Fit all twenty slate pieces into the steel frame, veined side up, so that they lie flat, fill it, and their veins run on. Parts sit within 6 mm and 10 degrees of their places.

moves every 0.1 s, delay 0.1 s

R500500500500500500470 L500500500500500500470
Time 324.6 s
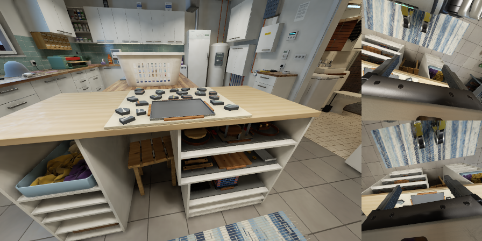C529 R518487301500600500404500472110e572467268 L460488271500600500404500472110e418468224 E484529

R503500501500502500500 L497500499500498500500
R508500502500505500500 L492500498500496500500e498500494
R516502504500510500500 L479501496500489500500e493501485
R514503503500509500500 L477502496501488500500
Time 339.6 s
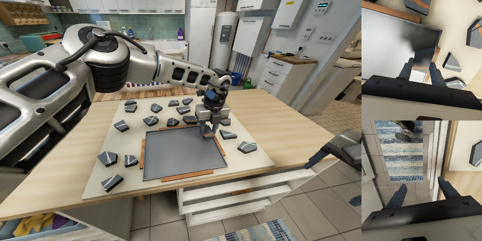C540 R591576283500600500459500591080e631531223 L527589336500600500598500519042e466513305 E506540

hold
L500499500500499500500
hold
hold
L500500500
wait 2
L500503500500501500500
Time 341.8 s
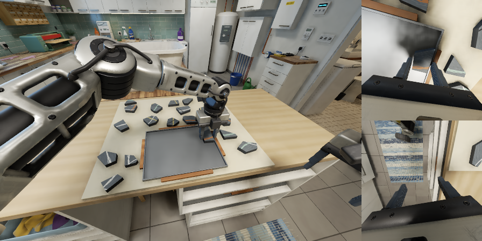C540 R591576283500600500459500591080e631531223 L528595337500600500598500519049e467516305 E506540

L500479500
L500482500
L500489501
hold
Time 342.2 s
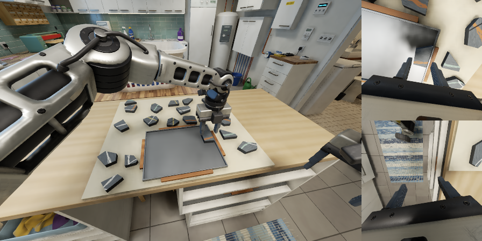C540 R591576283500600500459500591080e631531223 L528587337500600500598500519049e466512305 E506540

hold
hold
B499500493
B499500481
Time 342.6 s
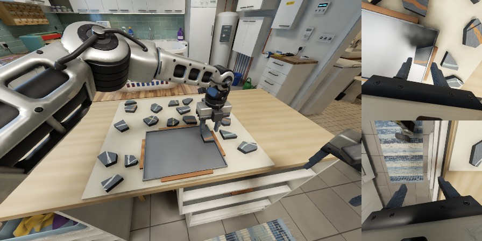C540 R591576283500600500459500591080e631531223 L528586337500600500598500519049e467512305 E506540

L501500499 B500500467
R501500499 B501500454
B500500443
L501500500 B500500435
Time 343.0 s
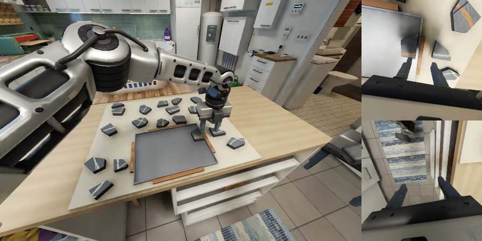C540 R591576282500600500459500591080e631531222 L528587337500600500598500519049e467512305 E506540

B500500429
B500500425
L500500500 B500500424
R500500499 B500500426
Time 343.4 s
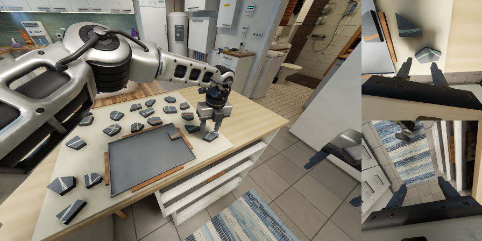C540 R591576282500600500459500591080e631531226 L529587337500600500598500519049e464512304 E506540

B500500430
B500500438
B500500447
B500500459
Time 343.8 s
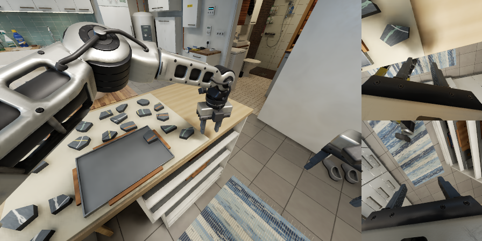C540 R591576282500600500459499591080e631531222 L529586337500600500598500519049e467512305 E506540

L499500500 B500500471
R500500501 B500500485
R499500502 L498500501
R499500501
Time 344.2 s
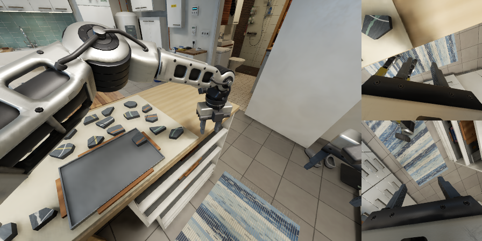C540 R591576283500600500459499591080e631531223 L528586337500600500598500519049e466512305 E506540

hold
hold
hold
E511500
E536500
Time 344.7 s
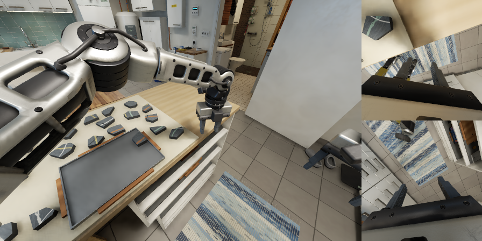C540 R591576282500600500459500591080e631531223 L528586337500600500598500519049e466512305 E506540

E569500
E596500
E605500
E593500
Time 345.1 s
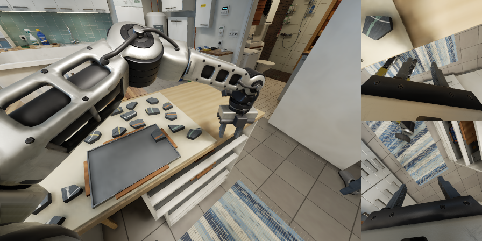C540 R603576255500600500487500599080e624531186 L558586325500600500600500490049e489512312 E522540

E562500
hold
hold
hold
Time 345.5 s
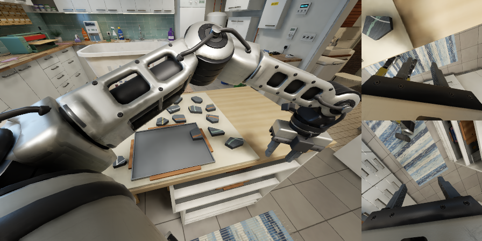C540 R606576227500600500514500599080e609531155 L581586306500600500593500464049e512512312 E538540

hold
hold
hold
L495500503500500500533
L488500507500499500500
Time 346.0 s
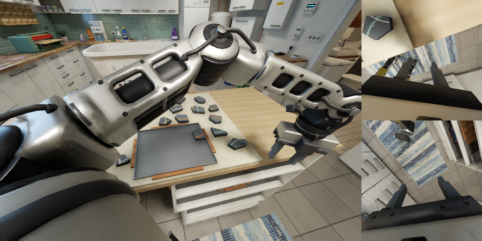C540 R606576226500600500514500599080e608531154 L581587306500600500593500463056e512512312 E538540

L474500517501498500500
L460500526502498499500
L449500533502497499500
L444500535501497499500
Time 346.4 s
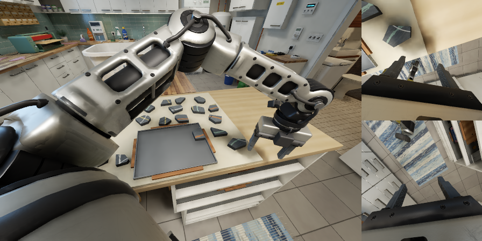C540 R606576226500600500514500599080e608531154 L569587314501600502594500466082e503508319 E538540

L442500536501497500500
L442500536502497500500
L442500536502497500500e443498518
L442500535502497500500e439509517
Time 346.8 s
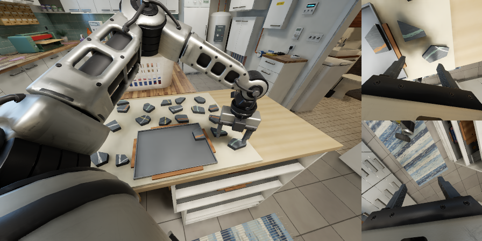C540 R606576226500600500514500599080e608531154 L541587331502600505596499471082e474502331 E538540

L442500536502497500500e436515513
L443500536502497500500e436521508
L442500537502497500500e439522502
L442501536502497500500e440523496
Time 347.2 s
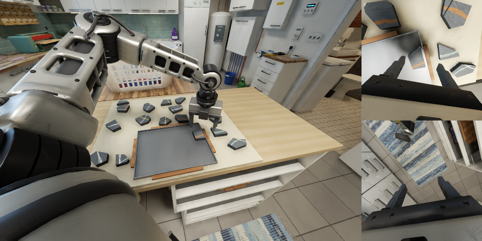C540 R606576226500600500514500599080e608531154 L519586344503600507597499474082e453508335 E538540

L442501536502496500500e446522491
L442501536502496501500e449518486
L443500537502497500500e456518484
L443500536502497500500e459520482
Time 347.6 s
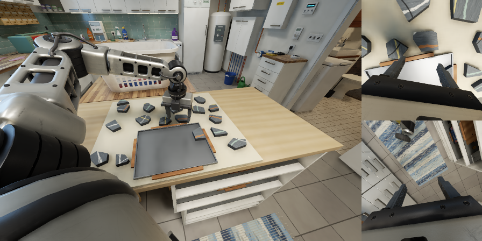C540 R606576226500600500514500599080e608531154 L491587361503599511598499480082e424519329 E538540

L442500536503496500500
L442500536503497500500
L442500536502497500500
L442500536502497500500
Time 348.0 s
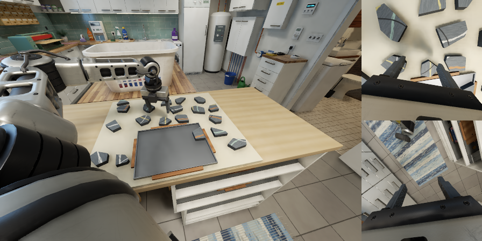C540 R606576226500600500514500599080e608531154 L466587376503599514599499484082e411526321 E538540

L442500536502497500500
L442500536503496501500
L443501537503496500500
L443502537502497500500
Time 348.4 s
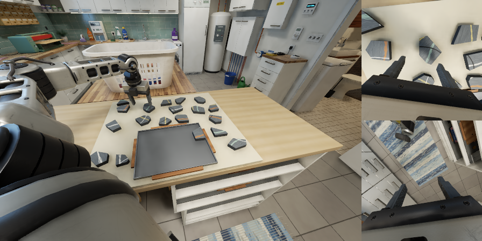C540 R606576226500600500514500599080e608531154 L441587391503599517599499489082e407529318 E538540

L444503536502497500500
L447504534503497500500e515494512
L455505529503497501500
L466502524503498501500
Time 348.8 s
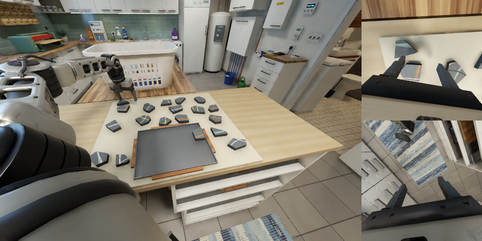C540 R606576226500600500514500599080e608531154 L418589404502598520600499494082e412527322 E538540

L480503515
L491502508
L497501503
L500500502
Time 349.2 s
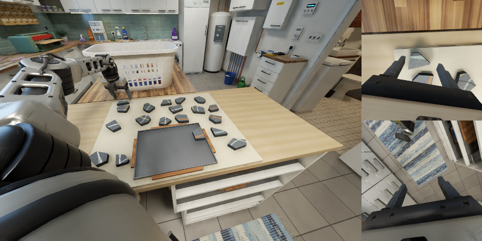C540 R606576226500600500514500599080e608531154 L412590408501598521600500494082e416527325 E538540

hold
hold
hold
L500505499500499500500
L500509499
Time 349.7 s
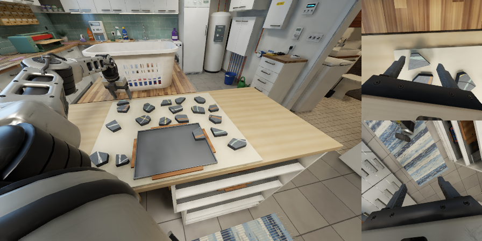C540 R606576226500600500514500599080e608531154 L413590409501598521600500494082e417527326 E538540

L499512500
L500512501500500500494
L500509500
L500505500
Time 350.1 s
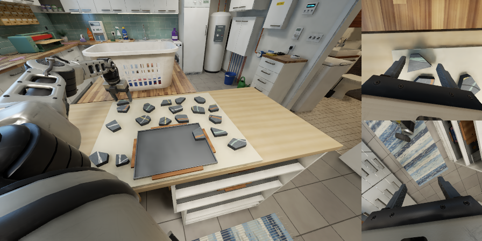C540 R606576226500600500514500599080e608531154 L413595408501598521600500495076e417529326 E538540

hold
hold
L501500500500500500496
hold
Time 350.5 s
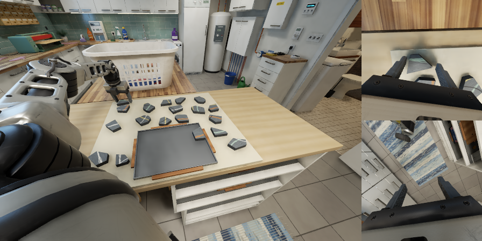C540 R606576226500600500514500599080e608531154 L412596409501598521600500495071e417529326 E538540

hold
L499500500500500500480
hold
hold
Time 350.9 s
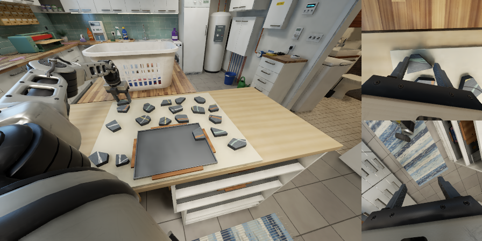C540 R606576226500600500514500599080e608531154 L413596409501598521600500495063e417529326 E538540

hold
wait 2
L500492500
L501484499
L507482494
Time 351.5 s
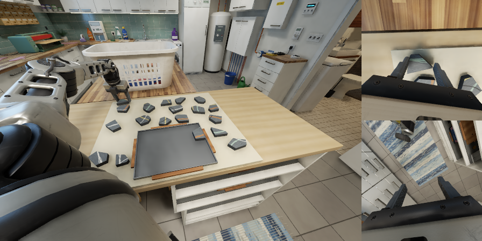C540 R606576226500600500514500599080e608531154 L413592408501598521600500495063e417528326 E538540

L514485486500501500500
L525490475
L534495466500502500500
L540498459500503500500
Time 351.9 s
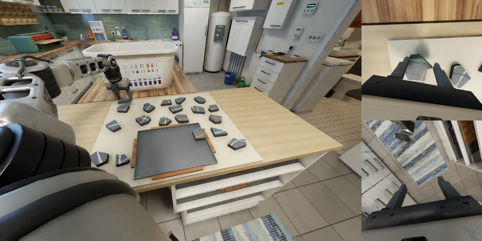C540 R606576226500600500514500599080e608531154 L423588399501598521600500494063e406529317 E538540

L545499455
L547500453499502499500
L548500452499503499500
L548501452499503500500
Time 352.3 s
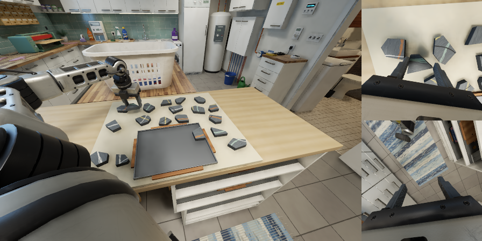C540 R606576226500600500514500599080e608531154 L442587380502598522599500490063e399534309 E538540

L548501452498503500500e499503497
L548501452498503500500e502500502
L548500452499503500500e506496507
L548500452499503500500
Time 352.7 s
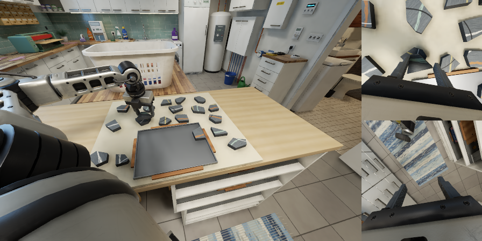C540 R607576226500600500514500599080e608531154 L462587360503598522599500486063e400533310 E538540

L547501451499503500500
L547501451499503500500
L548501452499503499500e531478528
L548501452
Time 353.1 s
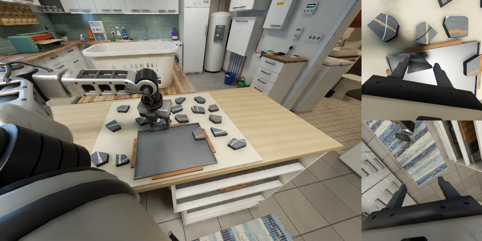C540 R606576226500600500514500599080e608531154 L483587340504598522598500482063e409527320 E538540

L548501452499502500500
L547502452498503500500
L546502453498503500500
L540503459499503500500e566483518
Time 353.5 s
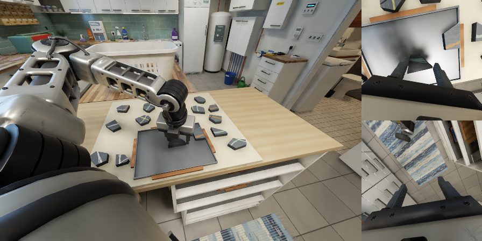C540 R606576226500600500514500599080e608531154 L500587323505598521598500479063e427519330 E538540

L533503467e556487511
L522502478499501500500
L512501488
L505501495
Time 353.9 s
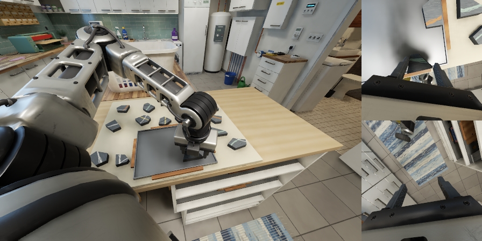C540 R606576226500600500514500599080e608531154 L513588311505598521597500477063e451513336 E538540

hold
L500500500
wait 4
L499502501
L497506502
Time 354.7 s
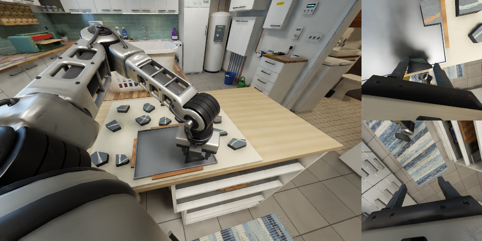C540 R606576226500600500514500599080e608531154 L513588310505598520597500477063e452513336 E538540

L498511501
L499513500
L501510499
L501506497
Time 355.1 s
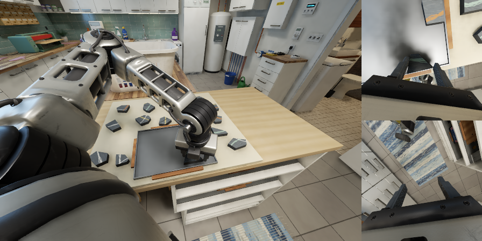C540 R606576226500600500514500599080e608531154 L512593311505598520597500477063e452516337 E538540

L501503498
L500502499500500500514
L500501499500500500507
hold
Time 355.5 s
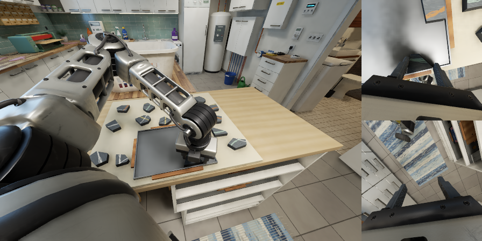C540 R606576226500600500514500599080e608531154 L513594310505598520597500477077e453517337 E538540

hold
hold
hold
L499491500
L499483501500500500496
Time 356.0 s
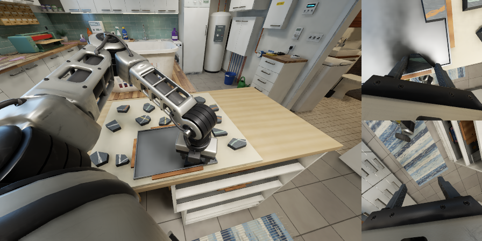C540 R606576226500600500514500599080e608531154 L512594310505598520597500477070e453517337 E538540

L500482503500501500500
L499486507500504501500
L498491521498513501500e476497496
L496495536496522501500e463503494
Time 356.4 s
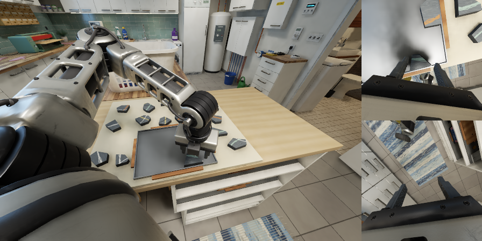C540 R606576226500600500514500599080e608531154 L512587314506598519595500468066e447514336 E538540

L493498548496528502500e461507493
L492499553496532503500
L492500556496534503500
L490502559496536504500
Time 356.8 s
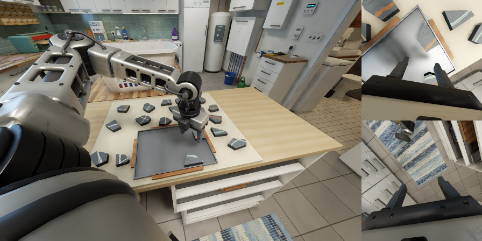C540 R607576226500600500514500599080e608531154 L509586333508599510576500435066e435516333 E538540

L490504560497537505500
L490505561498537506500
L491505555499534505500
L492505545499528504500
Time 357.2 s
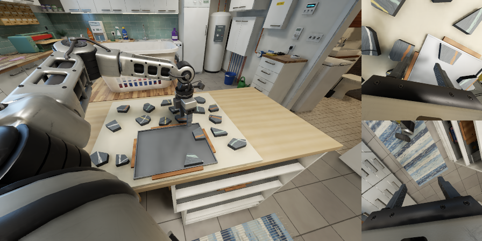C540 R606576226500600500514500599080e608531154 L504588358504600501534500406066e434520334 E538540

L495504530500519503500
L498503516501510502500
L500502507501505501500
hold
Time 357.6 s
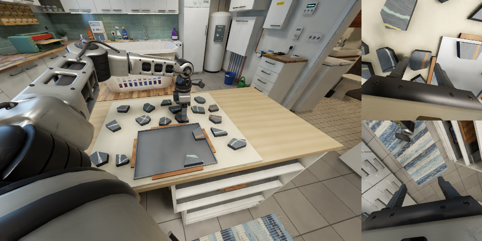C540 R606576226500600500514500599080e608531154 L502590369500600500510500401066e440521336 E538540

hold
hold
hold
L499504500501500500497
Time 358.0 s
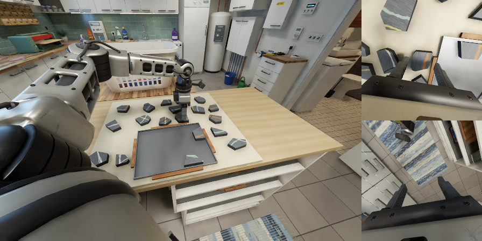C540 R606576226500600500514500599080e608531154 L502590369500600500510500400066e440521336 E538540

L498509501
L498512500500500500507
L499512500
L499509500
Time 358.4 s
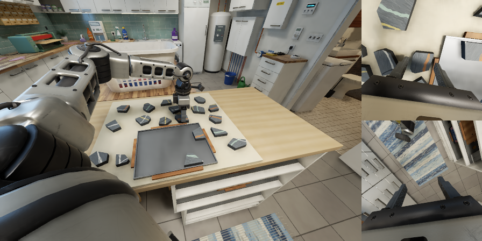C540 R606576226500600500514500599080e608531154 L502594369500600500510500400062e440523336 E538540

L500505500
hold
hold
L500500500500500500497
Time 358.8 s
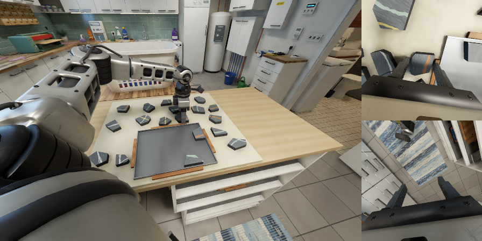C540 R606576226500600500514500599080e608531154 L502596369500600500510500400063e440523336 E538540

hold
L500500500500500500479
hold
hold
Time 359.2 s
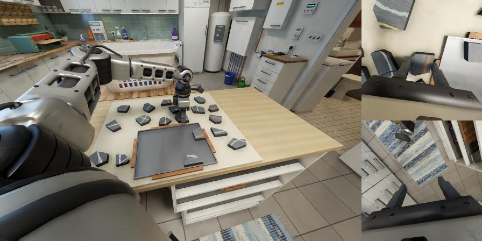C540 R606576226500600500514500599080e608531154 L502596369500600500510500400051e440523336 E538540

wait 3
L500492500e500493499
L499484499
L498481493
L495485484500502500500
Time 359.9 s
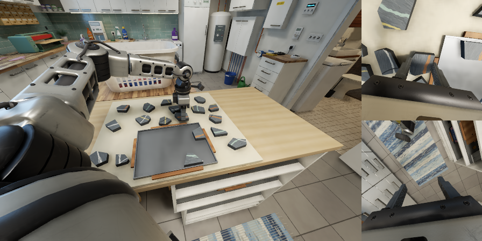C540 R606576226500600500514500599080e608531154 L501590368500600500510500400051e439520335 E538540

L492490471500504500500
L488495459500505500500
L486498453500505500500
L486500453499505500500
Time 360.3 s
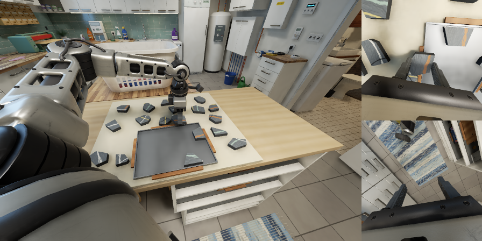C540 R606576226500600500514500599080e608531154 L497588353501600501503501400051e429520331 E538540

L489502459499504500500
L491502468499504500500
L495501481
L498501491
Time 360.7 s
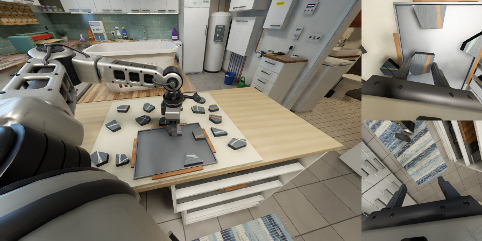C540 R606576226500600500514500599080e608531154 L493588339501600500497500400051e422522329 E538540

L499500497
L499500499
hold
hold
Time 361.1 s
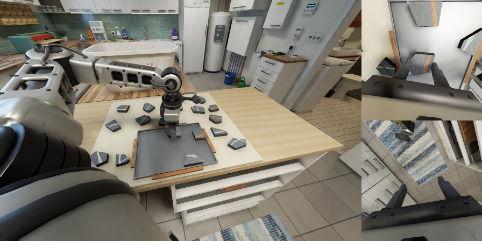C540 R606576226500600500514500599080e608531154 L493589338501600500498500400051e422522328 E538540

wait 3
L499502500500501501500
L499505501e502497501
L499510501
L500513500
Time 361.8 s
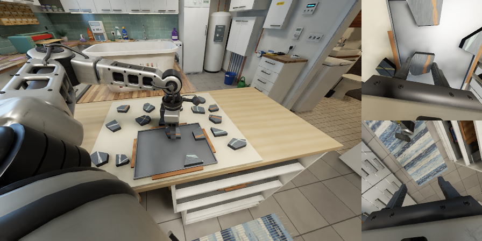C540 R607576226500600500514500599080e608531154 L493591338500600500497500400051e423522329 E538540

L499511499
L500506500
L500503500
L500502500500500500514
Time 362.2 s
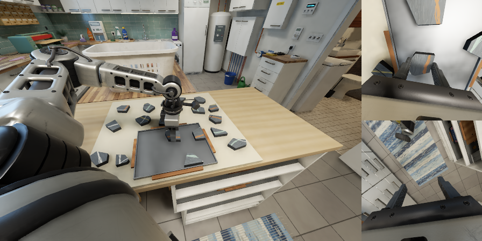C540 R606576226500600500514500599080e608531154 L493595338500600500497500400051e423523329 E538540

L500501500500500500507
hold
hold
hold
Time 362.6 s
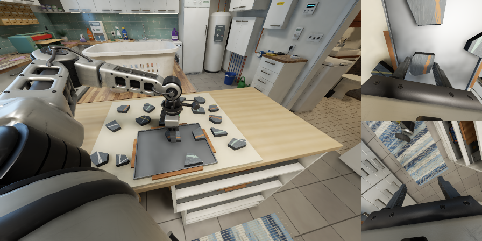C540 R606576226500600500514500599080e608531154 L493595338500600500497500400058e423523329 E538540

hold
L500491500
L500483500500500500527
L501482502500498500500
L503486506500494500500
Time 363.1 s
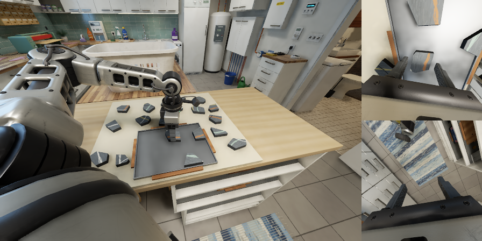C540 R606576226500600500514500599080e608531154 L493590339500600500498500400085e422522329 E538540

L511490517500483500500
L520494530500470500500
L529498541500458500500e537490514
L533500548500450500500e543491514
